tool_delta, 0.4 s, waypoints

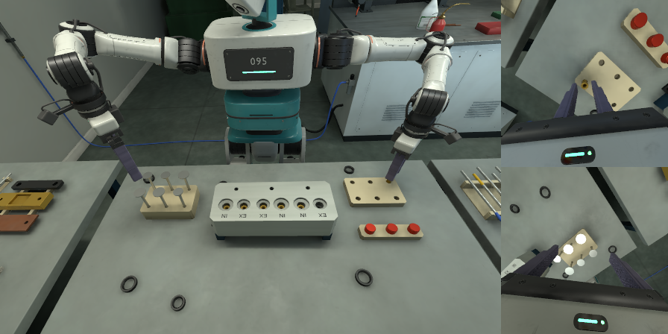R -374 438 477, 0 100 0, -64 0 77, 128. L 430 599 540, 0 100 0, -70 0 -72, 35. Base. Camera 664, -5 71 71, 100 7 0

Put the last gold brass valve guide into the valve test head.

R500500500 L500500507500500500465 B500500500
